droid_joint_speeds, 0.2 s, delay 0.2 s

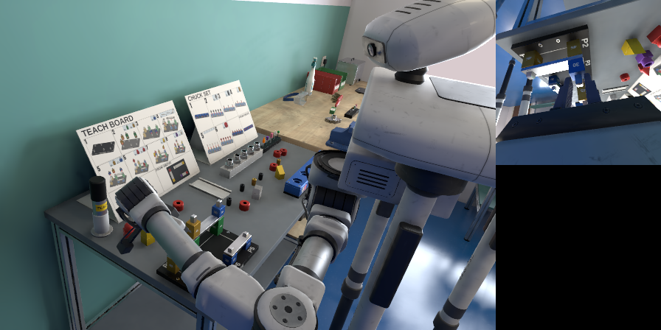R joints -92 88 85 119 59 86 72, 578 119 993, -9 -52 -85, 99 -16 0, 23. Torso joints 675. Base. Camera 236 703 1579, 26 -85 -47, -93 -35 12

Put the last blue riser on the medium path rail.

[0.00, 0.02, -0.03, 0.00, -0.03, 0.01, -0.01, 0.58, 0.001, 0.000, 0.000, 0.00]
